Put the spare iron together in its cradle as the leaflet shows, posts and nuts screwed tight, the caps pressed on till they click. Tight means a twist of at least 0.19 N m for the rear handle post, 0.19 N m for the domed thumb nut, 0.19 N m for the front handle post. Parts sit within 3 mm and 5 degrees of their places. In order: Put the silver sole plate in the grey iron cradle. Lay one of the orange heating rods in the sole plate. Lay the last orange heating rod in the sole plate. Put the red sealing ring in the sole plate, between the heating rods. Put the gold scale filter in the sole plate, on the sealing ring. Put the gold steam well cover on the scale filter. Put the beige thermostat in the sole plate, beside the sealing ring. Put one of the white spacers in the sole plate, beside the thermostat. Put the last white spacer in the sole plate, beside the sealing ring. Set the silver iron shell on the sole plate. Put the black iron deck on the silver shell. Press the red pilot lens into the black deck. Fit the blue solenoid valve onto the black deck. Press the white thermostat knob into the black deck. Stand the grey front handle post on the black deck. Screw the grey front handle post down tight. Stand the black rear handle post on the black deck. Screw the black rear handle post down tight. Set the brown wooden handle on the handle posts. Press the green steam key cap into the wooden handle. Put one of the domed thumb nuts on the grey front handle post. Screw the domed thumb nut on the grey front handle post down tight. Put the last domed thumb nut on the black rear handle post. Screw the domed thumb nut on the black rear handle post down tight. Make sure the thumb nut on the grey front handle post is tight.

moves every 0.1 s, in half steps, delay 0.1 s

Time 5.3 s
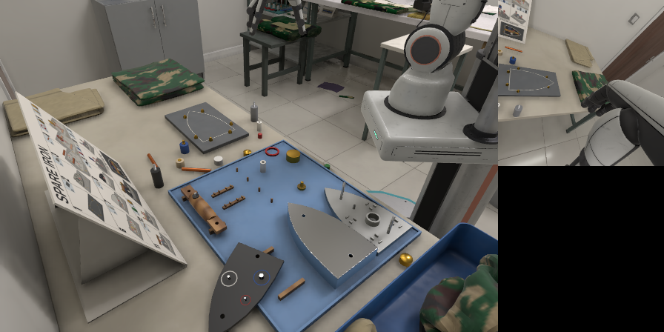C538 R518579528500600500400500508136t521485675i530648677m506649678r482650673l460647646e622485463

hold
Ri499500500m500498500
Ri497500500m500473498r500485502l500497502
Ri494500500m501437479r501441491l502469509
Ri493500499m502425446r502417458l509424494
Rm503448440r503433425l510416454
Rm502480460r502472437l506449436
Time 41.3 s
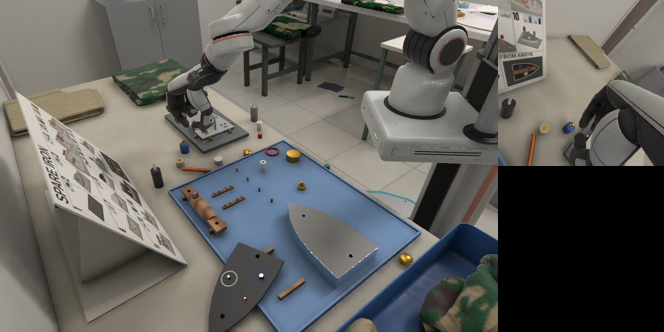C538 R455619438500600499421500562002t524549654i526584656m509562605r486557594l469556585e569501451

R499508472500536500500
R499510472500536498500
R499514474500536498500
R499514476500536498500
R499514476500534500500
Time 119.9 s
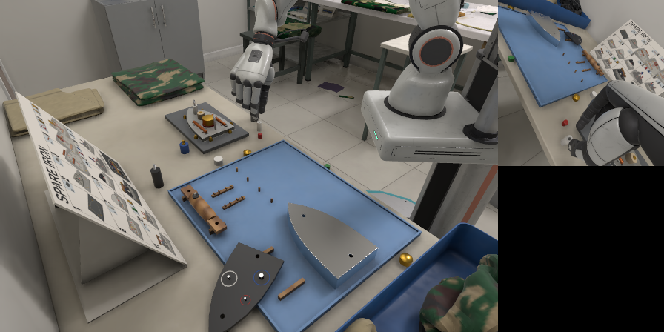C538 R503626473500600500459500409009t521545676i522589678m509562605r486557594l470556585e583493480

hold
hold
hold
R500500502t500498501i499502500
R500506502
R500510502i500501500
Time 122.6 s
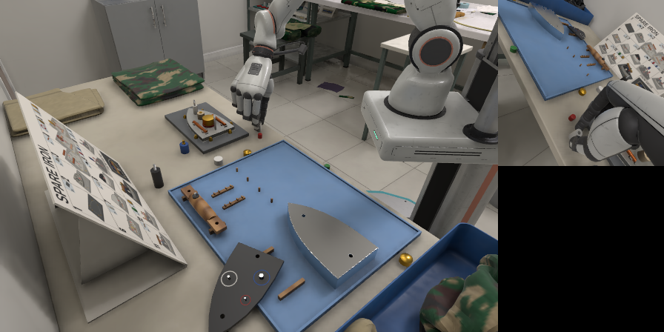C538 R502634473500600500459500409001t521551678i522583679m509562605r486557594l470556585e578495482

Rt501510496i501491496m500499495r500500496l501500496
Rr500500496l501501496
Rt501511497i502490497m500500495r500500496l501501496
Rt501510497m500500495r499500496l501501496
Rr499500496
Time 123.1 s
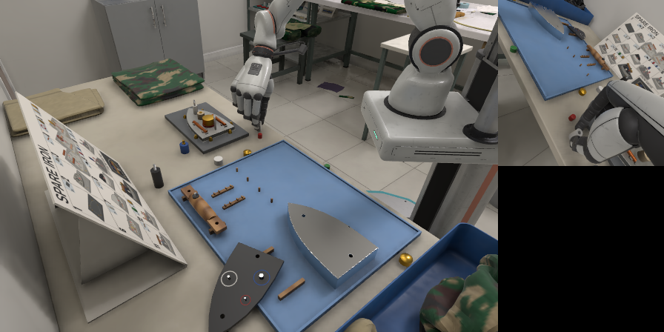C538 R502634473500600500459500409000t521552677i523583678m509562598r486557587l470557579e578496482

Rm500500496r500501496l500501497
Rm500500496r500501496l500501497
R502484500
R500462500m500500496r500501497l500501497
R482444495500504500500
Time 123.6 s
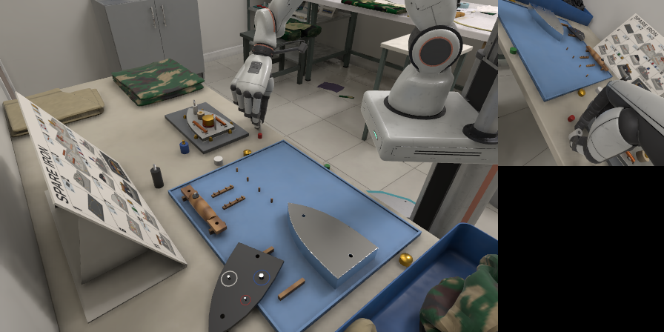C538 R502630473500600500459500409000t521551677i523583678m509562593r486558582l469558574e580494481

R460434490500508500500m500501497r499502498l500501498
R443436486500510498500
R429442483500510500500m500502498r499502499
R425452483500510500500
R423456483500510500500
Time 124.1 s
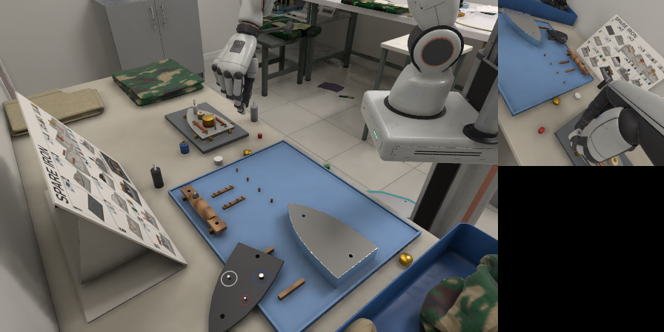C538 R485614469501600501451501413001t521552677i523583678m509564589r485560580l469559572e580494478

R425466481498512502500
R427478481498510502500
R444498488500508504500
R470518493
R490520498500502504500
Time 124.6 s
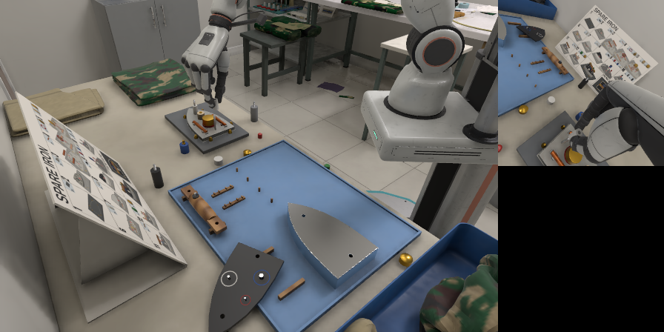C538 R469612465502600500444501417001t521552677i523583678m509564589r485560580l469559572e571499477

R500510500
hold
Rt502510497i501490497r500501499
hold
R500502500
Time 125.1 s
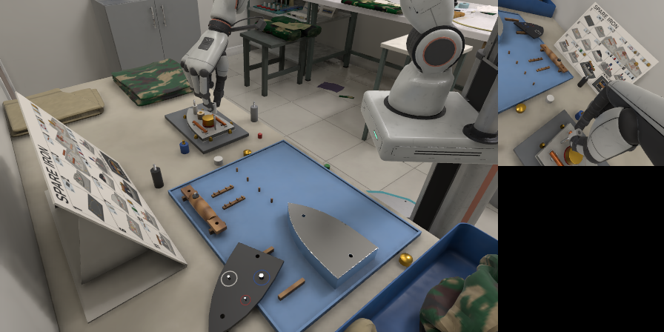C538 R468613465500600500444500417001t521552677i523583678m509564589r486561579l469559572e571499477

R500506498
R500508498
R502508498
R502510500
R502510500
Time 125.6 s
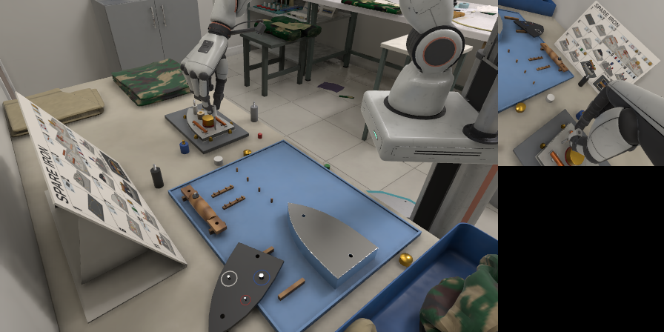C538 R468616465500600500444500417001t521552677i523583678m509564589r486561579l469559572e570500478

R502508500
R502504500
R502502500
R502502500
R502502500
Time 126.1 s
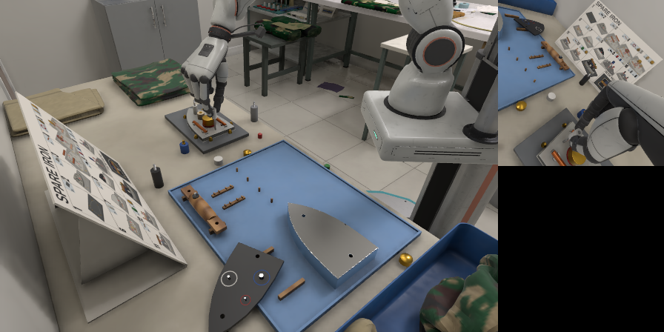C538 R468617465500600500444500417001t521552677i523583678m509564589r486561579l469559572e569500478

R502502500
R502504500
R502508500
R502510500
R502510500
